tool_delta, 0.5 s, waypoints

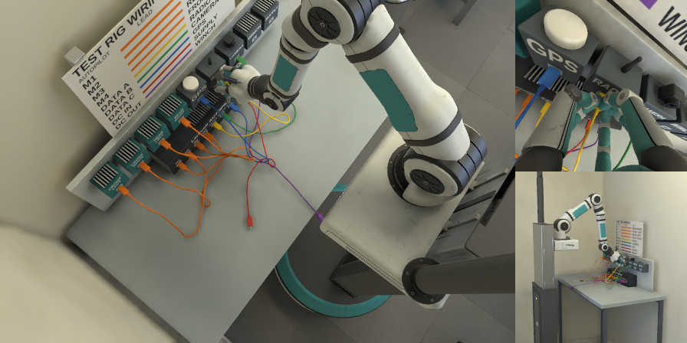R -78 1086 600, -60 63 49, 77 28 58, 8, tips 0 -11 140, 3 -1 137, 7 8 141, -2 14 142, -11 -10 142. Base. Camera 2126, 2 96 29, 100 -2 0

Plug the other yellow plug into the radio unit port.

R497502496501501500536t500481506i525492509m510516506r485514505l481498504 B500500500
